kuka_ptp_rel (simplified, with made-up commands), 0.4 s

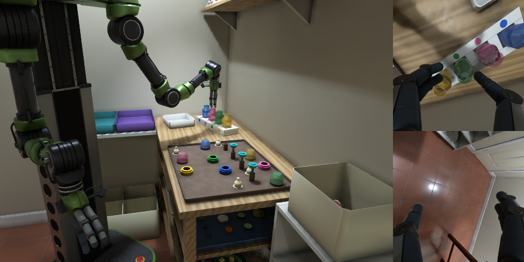R joints 14 -11 117 0 -103 0, 471 -319 856, 66 -17 -73, 71 -18 68, 126, tips 0 -75 146, 12 74 147, -12 74 147. L joints 74 28 89 -22 -83 -148, 206 800 971, 1 1 -100, -34 94 0, 54, tips 0 36 146, 12 -35 146, -12 -35 146. Torso joints 644. Base. Camera 994 -642 1350, -51 80 -32, 84 54 0

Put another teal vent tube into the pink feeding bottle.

R: PTP_REL {A1 -0.03, A2 -0.03, A3 0.05, A4 -0.01, A5 -0.01, A6 0.03}
L: PTP_REL {A1 -8.74, A2 -5.26, A3 8.24, A4 -1.84, A5 -3.90, A6 1.71}
L: GRIP(54.4)
